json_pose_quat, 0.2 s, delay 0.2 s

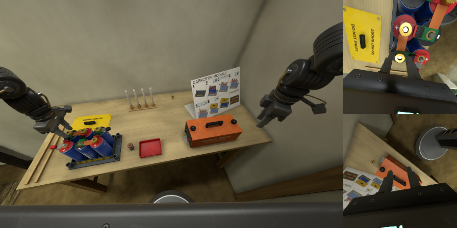R 405 -369 299, 0 0 -100, -87 49 0, 37. L 430 510 189, 0 0 -100, -99 -12 0, 35. Base. Camera 128 -1 673, 65 -1 -76, -1 -100 0
{"right": {"position": [0.405, -0.369, 0.299], "rotation": [0.001, 0.503, -0.864, 0.001], "gripper": 0.037}, "left": {"position": [0.430, 0.510, 0.189], "rotation": [0.002, 0.749, -0.663, -0.002], "gripper": 0.035}, "base": [0.000, 0.000, 0.000]}

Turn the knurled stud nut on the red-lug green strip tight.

{"left": {"rotation": [0.003, 0.771, -0.636, -0.002], "gripper": 0.000}}
